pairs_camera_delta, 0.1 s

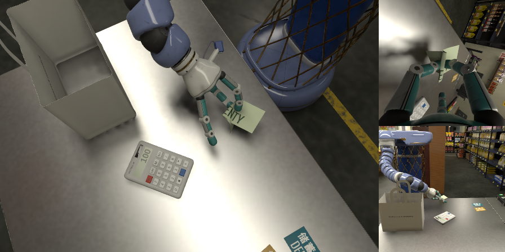R 104 -43 656, 69 57 44, 22 41 -88, 60, tips 0 -7 146, 8 5 146, -84 49 139. Camera 671, -4 -34 -94

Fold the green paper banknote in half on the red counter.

position x=-12 y=-1 z=+16 rotation rx=-1.7 ry=+3.6 rz=-1.2 grip=-15 thumb thumb_x=+0 thumb_y=+3 thumb_z=-2 index index_x=-3 index_y=-3 index_z=-1 middle middle_x=+1 middle_y=+0 middle_z=+0
